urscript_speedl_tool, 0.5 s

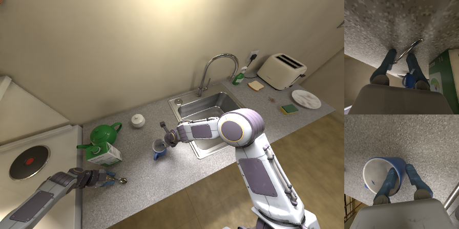R -47 642 236, -41 90 15, 60 14 79, 16. L -324 702 53, 50 87 4, -8 0 100, 22. Base. Camera 1628, 0 83 55, 100 0 0

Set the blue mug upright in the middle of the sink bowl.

speedl(in_tool([0.000, 0.000, 0.000, 0.00, 0.00, 0.00]), a=5) # right
rq_move(255) # right
speedl(in_tool([0.001, 0.001, 0.000, 0.00, 0.00, 0.00]), a=5) # left
rq_move(252) # left
set_base([0.000, 0.000, 0.000])
